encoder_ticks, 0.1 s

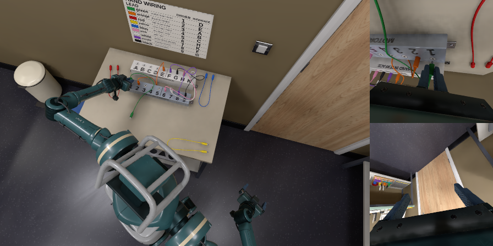R joints 80 88 -110 136 -160 49 -103, 410 -329 99, 71 0 -71, 0 100 0, 110. L joints 75 109 -107 103 63 -15 30, 360 612 77, 68 18 -71, -25 97 0, 12. Torso joints 391. Base. Camera 63 -134 1344, 26 24 -93, 74 -68 3
2958,3054,800,3599,231,2609,874,110,2897,3293,831,3225,2767,1880,2386,12,391,0,0,2048

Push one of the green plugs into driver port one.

2958,3054,800,3599,231,2609,874,110,2897,3293,831,3225,2768,1880,2386,0,391,0,0,2048
